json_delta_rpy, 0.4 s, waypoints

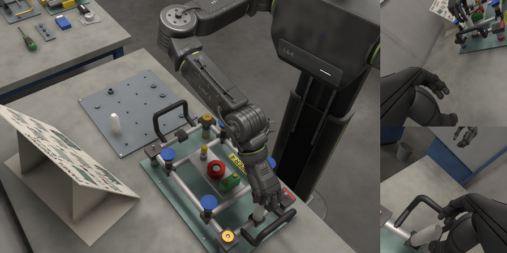R 456 135 186, 1 -1 -100, 24 97 -1, 36, tips 13 15 104, 20 64 105, 5 64 105, -8 34 54, -18 33 49. L 435 508 234, 0 0 -100, -64 77 0, 32, tips 12 -17 104, 20 -61 106, 5 -62 105, -8 -34 55, -18 -33 50. Base. Camera 891 315 943, -47 -46 -76, -71 70 1

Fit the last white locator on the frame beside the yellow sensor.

{"right": {"position": {"x": 14.1, "y": -152.9, "z": 28.0}, "rotation": {"roll": -0.1, "pitch": 0.1, "yaw": 0.1}, "thumb": {"thumb_x": 0.1, "thumb_y": 0.1, "thumb_z": 0.0}, "index": {"index_x": 0.0, "index_y": 0.1, "index_z": 0.0}, "middle": {"middle_x": -0.1, "middle_y": -0.5, "middle_z": -0.1}, "ring": {"ring_x": 0.0, "ring_y": 0.0, "ring_z": 1.0}, "little": {"little_x": 0.0, "little_y": 0.0, "little_z": 1.0}}, "left": {"position": {"x": 0.0, "y": -0.4, "z": 0.3}, "rotation": {"roll": 0.1, "pitch": 0.0, "yaw": 0.0}}, "base": {"forward": 0.0, "left": -0.1, "turn_left": 0.0}}
